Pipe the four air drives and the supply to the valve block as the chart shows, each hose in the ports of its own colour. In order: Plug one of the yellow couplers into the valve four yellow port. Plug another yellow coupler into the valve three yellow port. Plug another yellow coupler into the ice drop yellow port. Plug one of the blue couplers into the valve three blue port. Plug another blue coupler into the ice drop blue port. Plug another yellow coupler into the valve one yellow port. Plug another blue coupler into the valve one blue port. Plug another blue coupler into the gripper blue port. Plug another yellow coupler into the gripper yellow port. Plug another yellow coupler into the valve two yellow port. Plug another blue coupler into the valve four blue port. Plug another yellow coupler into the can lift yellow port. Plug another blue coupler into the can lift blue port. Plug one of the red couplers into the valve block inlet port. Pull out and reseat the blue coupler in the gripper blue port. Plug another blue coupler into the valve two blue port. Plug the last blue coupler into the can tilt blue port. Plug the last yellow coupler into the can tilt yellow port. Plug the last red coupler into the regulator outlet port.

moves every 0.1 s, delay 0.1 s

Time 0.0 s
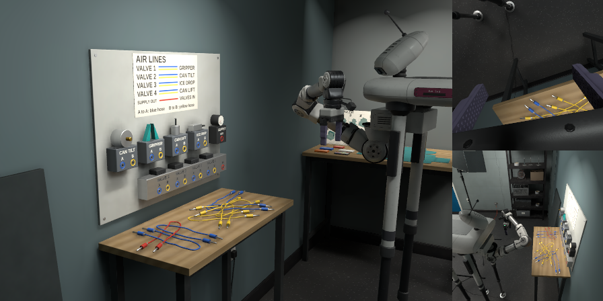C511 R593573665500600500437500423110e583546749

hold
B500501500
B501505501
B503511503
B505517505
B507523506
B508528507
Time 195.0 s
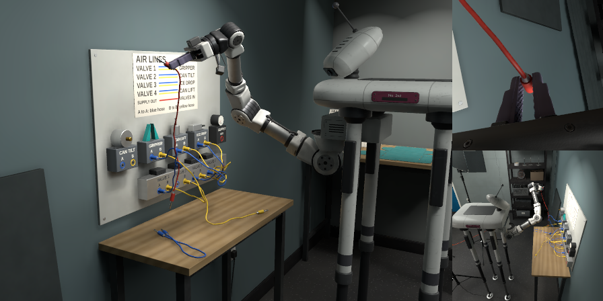C511 R451500603416541463540500408014e514545681

R511457494496503509500e501489477
R512456494496503510500e501489474
R511456494497503510500e501490471
R511457493497503509500e503488472
R510459494497503509500e505488472
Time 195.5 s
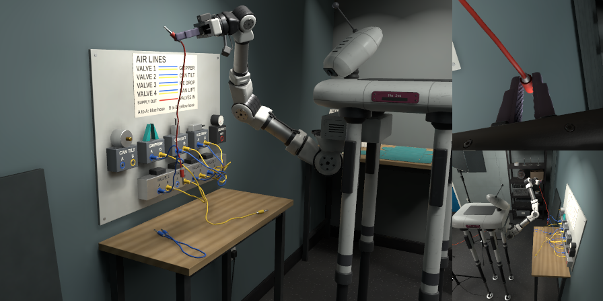C511 R457478600410525465536500407014e514540669

R509465495497503507500e505491476
R506475496498502505500e503496479
R504486498498501503500e500498488
Re499501495
hold
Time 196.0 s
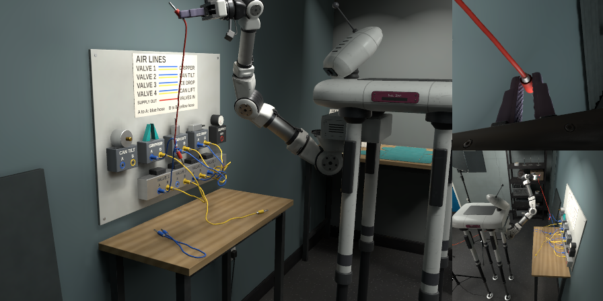C511 R460464598406515468532500405014e516536658

R501499499500500501500
hold
hold
R501499499
hold
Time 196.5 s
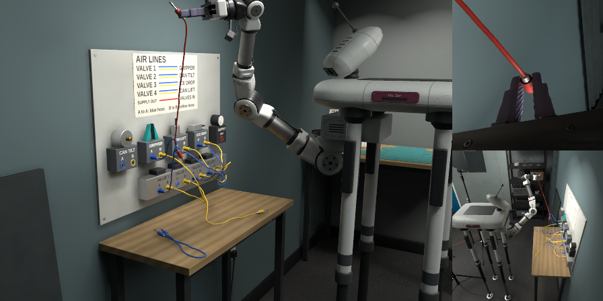C511 R460464598406513468532500405014e516537658

hold
hold
hold
hold
hold
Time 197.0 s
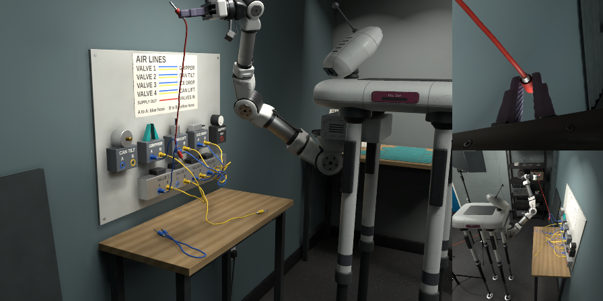C511 R460464598406513468532500405014e516537658

hold
hold
hold
hold
hold
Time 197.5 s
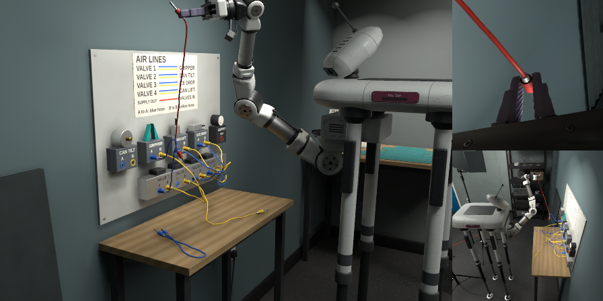C511 R460464598406513468532500405014e516537658

hold
hold
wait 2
R502495496500500501500
R502491492499499503500e500500489
R503487488498499504500e500501483
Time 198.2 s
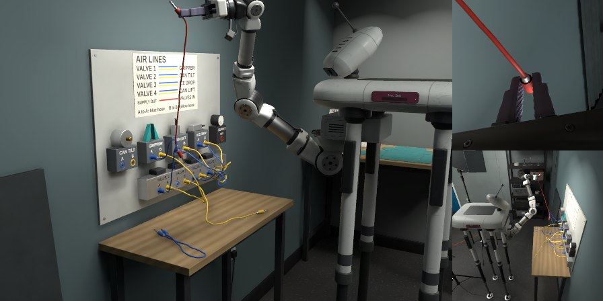C511 R460463598406513468532501405014e516536657

R503486486498499505500e500501483
R504483486498499506500e502500483
R505482485498499507500e502501481
R506481484497498507500e502500482
R507480483497498507500e503499482
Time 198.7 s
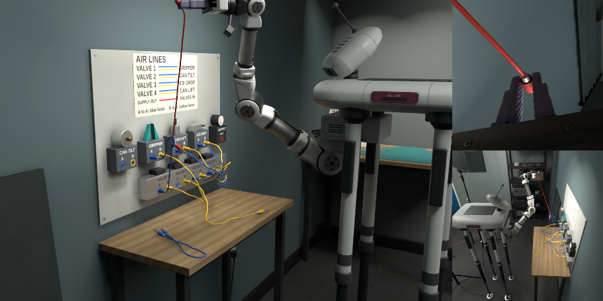C511 R460457592406505467533501406014e516537649

R509480484497498507500e503499483
R510481485498498507500e503499485
R510484488e502499491
Re502499495
hold
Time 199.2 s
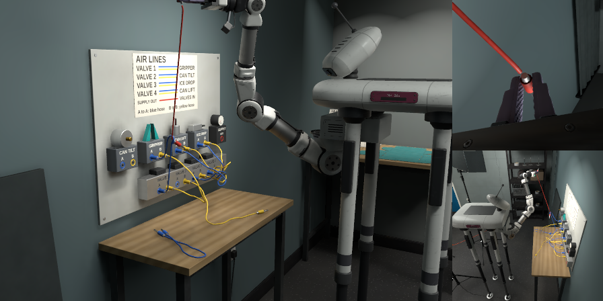C511 R460453588406500467533500406014e517537643

hold
hold
hold
hold
hold
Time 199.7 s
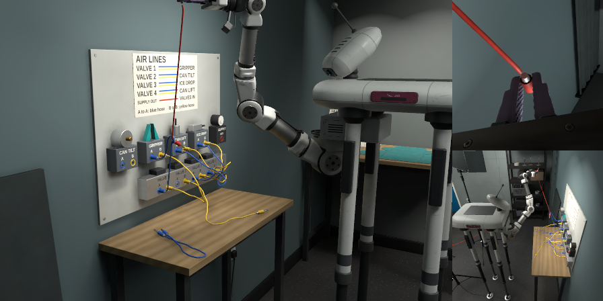C511 R460453588406499467533500406014e517537642

hold
hold
hold
hold
hold
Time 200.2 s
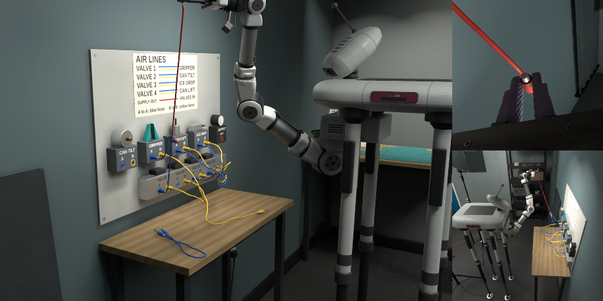C511 R460453588406499466534500406014e517537642

hold
hold
hold
hold
hold
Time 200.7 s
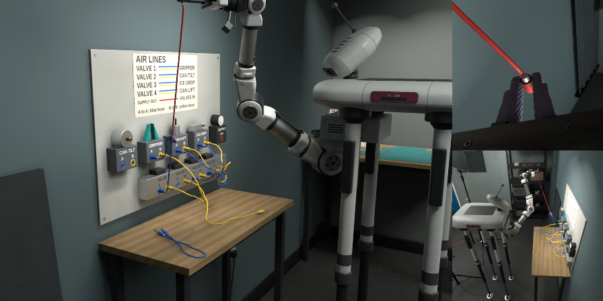C511 R460453588406499466534500406014e517537642

hold
hold
hold
hold
hold
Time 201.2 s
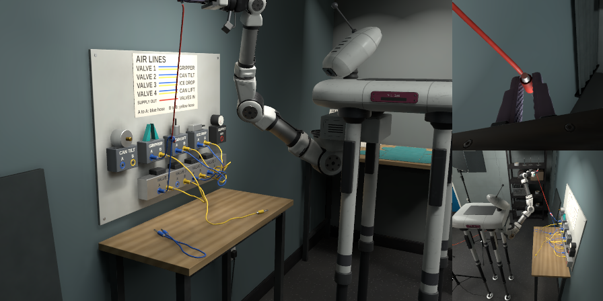C511 R461453588406499466534500406014e517537642

hold
hold
hold
hold
R506496501500499501500
